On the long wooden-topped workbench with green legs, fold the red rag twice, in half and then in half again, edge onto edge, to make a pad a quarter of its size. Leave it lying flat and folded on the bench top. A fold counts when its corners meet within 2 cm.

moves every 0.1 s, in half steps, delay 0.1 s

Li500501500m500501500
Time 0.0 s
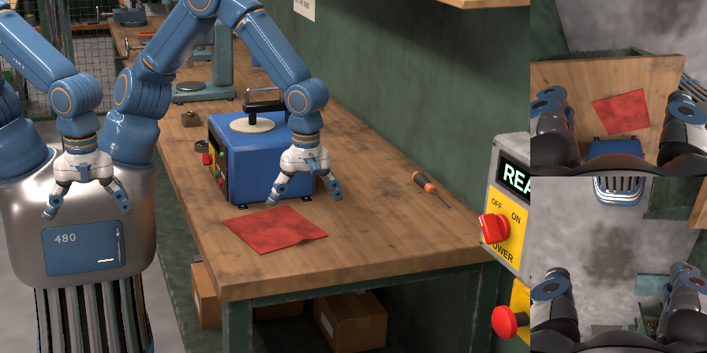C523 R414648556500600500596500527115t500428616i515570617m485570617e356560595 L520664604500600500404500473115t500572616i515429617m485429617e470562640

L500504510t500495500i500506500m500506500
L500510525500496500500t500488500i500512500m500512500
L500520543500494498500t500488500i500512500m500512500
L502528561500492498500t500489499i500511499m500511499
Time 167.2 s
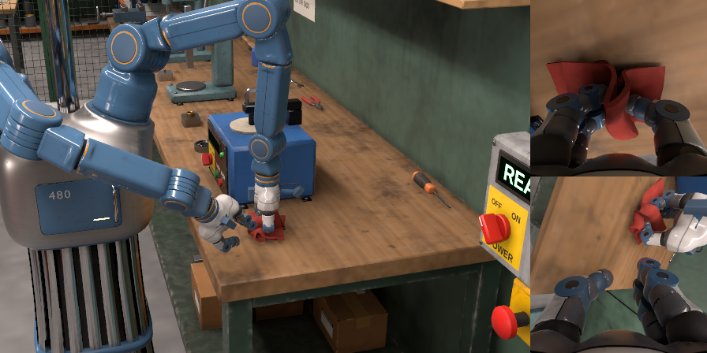C523 R482689606549571551549430551027t500482616i515533626m485531625e386617576 L499704647499600506507506400013t500518611i515482613m485482614e498572639

Ri500505500 Lt500501502i500501501m500501501
Rm500505500 Lt500502502i500499501m500499501
Ri500505500 Lt500503503i500498502m500498502
Ri500505500 Lt500504503i500498502
Ri500505500m500505500 Lt500504503i500497502m500498502
Ri500505500 Lm500498501
Ri500505500 Lt500504502
Ri500505500m500505500
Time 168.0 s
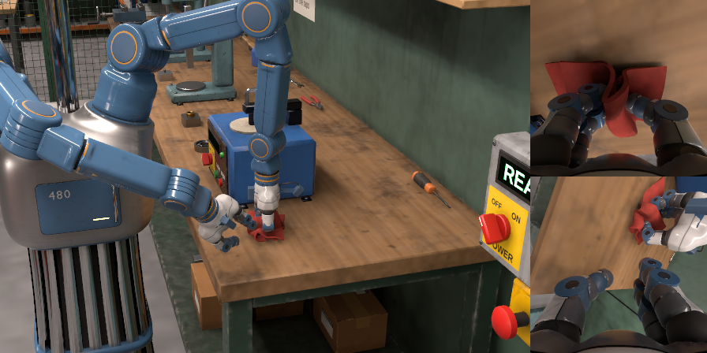C523 R482689606549571551549430551029t500482616i515535626m485532626e386617576 L499703647499600506507506400017t500519613i515480616m485480616e498572639

Ri500505500 Lt500508504i500495502m500495502
Ri500505500 L500504498t500522505i500481503m500481503
Ri500505500m500505500 L499504496t500533504i500467502m500468502
Ri500505500 L501506494498500500500t500536502m500470501
Ri500505500m500505500 L501508494t500536499i500473499m500473498
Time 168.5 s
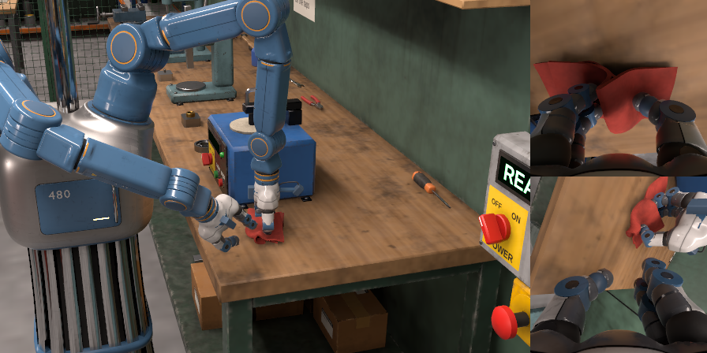C523 R482688606549571551549430551031t500482616i515540626m485532626e386617576 L499703647500600505508505400057t500537617i515458619m485458620e498571640

Ri500505500 L501510494t500533496i500475495m500476495
Ri500505499 L500510492t500527494i500479494m500480494
Ri500505499m500505500 L500508492t500519494i500484495m500491498
Ri500505499 L501506494i500496499m500499500
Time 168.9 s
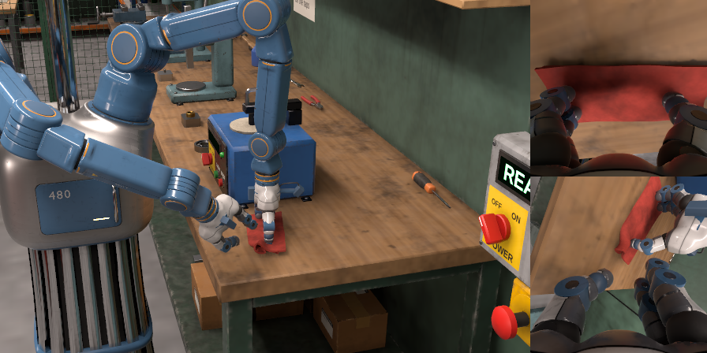C523 R482689606549571551549430551033t500482616i515543626m485533626e386617576 L499703645499600504508504400111t500569613i515435615m485436615e498572640

Rm500505500 L499502496t500493502i500506502m500507502
Rm500505500 L499500494500500500500t500484505i500513503m500510502
Rm500505500 L499500494t500478506i500516503m500513502
Ri500505499m500505500 L499502496t500479505i500514503m500512502
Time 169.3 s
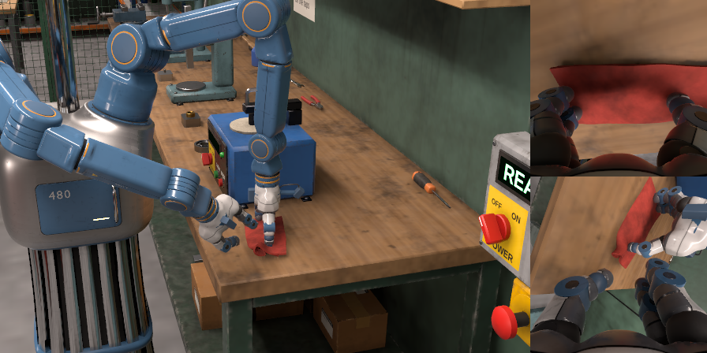C523 R482689606549571551549430551034t500482616i515543626m485534626e386617576 L499703644500600503508503400098t500563615i515442617m485444617e498572639

Rm500505500 L499504496t500485502i500509501
Rm500505500 L499504496t500490501m500504500
Rm500505500 L500506498502500501500t500495500i500502500
Ri500505499m500505500 L500506498
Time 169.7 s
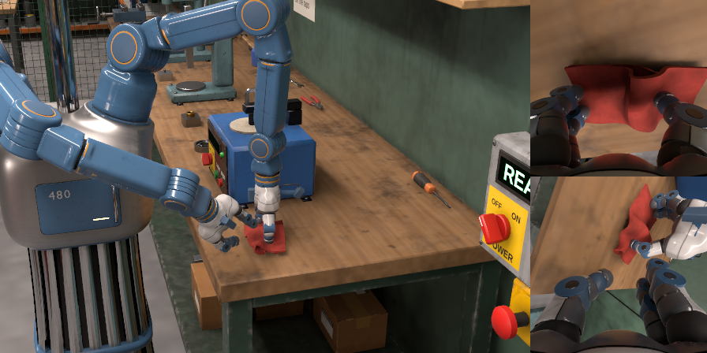C523 R482689606549571551549430551036t500482616i515544625m485537626e386617576 L499703643500600503508503400080t500553616i515450618m485451618e498571639

Rm500505500 L500506498i500501500
Rm500505500 L499506496
Rm500505500 L501506494502500500500t500499500
Ri500505499m500505499 L501506494
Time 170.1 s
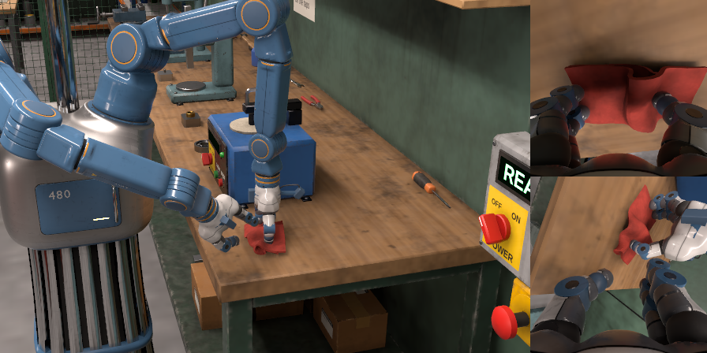C523 R482689606549571551549430551038t500482616i515545625m485542626e386617576 L499703642500600502508502400078t500551616i515450618m485450618e497571639

Rm500505499 L501506494
Rm500505499 L501506494
hold
Ri500505499
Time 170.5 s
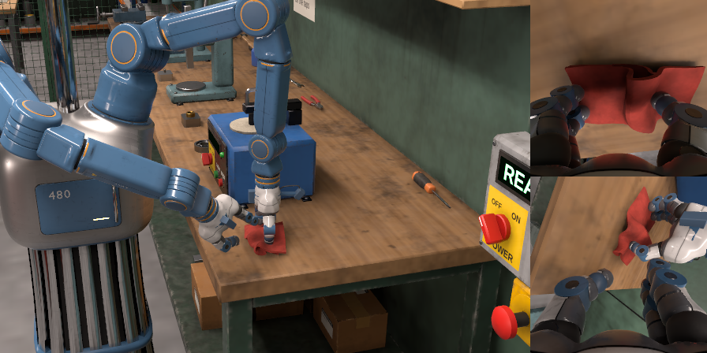C523 R482689606549571551549430551040t500482616i515545625m485543626e386617576 L500703641500600502508502400078t500550616i515450618m485450618e497571638

L500506498
hold
Ri500505499m500505499
hold
L500506500500500502500t500503501i500498500m500498500
Ri500505499 Lt500512502i500490501m500490501
Rm500505499 L500506500500502500500t500518501i500483501m500483501
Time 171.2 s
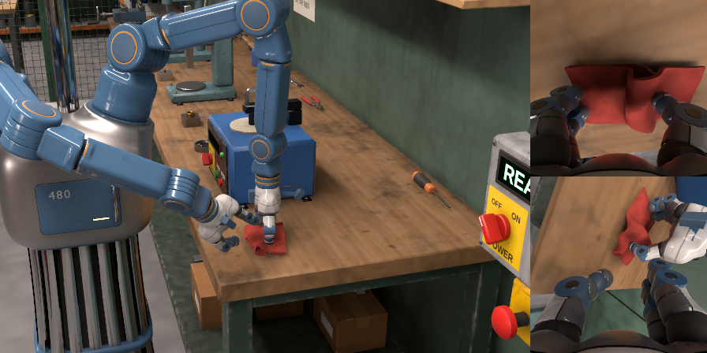C523 R482689606549571551549430551040t500482616i515546625m485544625e386617576 L500703641499600501508502400082t500553617i515448618m485449618e497571639

Lt500517500i500482500m500482500
Ri500505499 L500508498t500513498i500485498m500485498
L500508500500500500500t500508497i500490497m500489497
Rm500505499 Lt500507496i500493497m500492497
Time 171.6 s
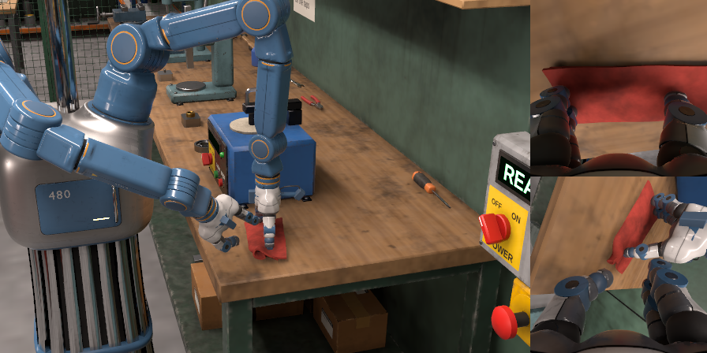C523 R482689606549571551549430551041t500482616i515547625m485544625e386617576 L500703641500600500507500400115t500570616i515428617m485428617e498572640

Ri500505499 L499506502t500507496
L499506502
Ri500505499 L499504504t500504497i500499499
Rm500505499 L499502504t500502498i500500499m500501500
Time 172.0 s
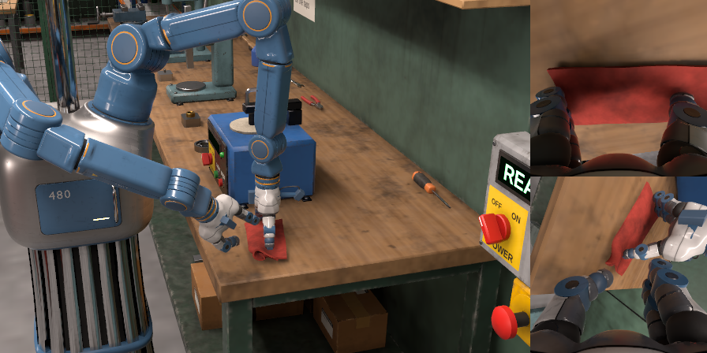C523 R482689606549571551549430551041t500482616i515547625m485545625e386617576 L499704641500600500507500400115t500574614i515426616m485425616e498572640

Ri500505499 L499502504t500501499i500501500
L499502504t500498501i500501500m500502501
Ri500505499 L499502504t500496502i500502500m500503500
Rm500505499 L499502504t500493504m500503501
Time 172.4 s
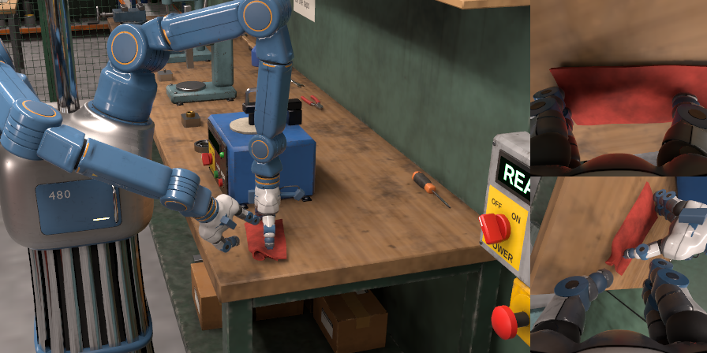C523 R482689606549571551549430551042t500482616i515548625m485545625e386617576 L499704642500600501507501400115t500575613i515427616m485427616e498572640

Ri500505499 L499502504t500491505i500502501m500503501
Ri500505499 Lt500490505m500503501
Ri500505499m500505499 Lt500489505i500502501
Ri500505499 Lt500490504
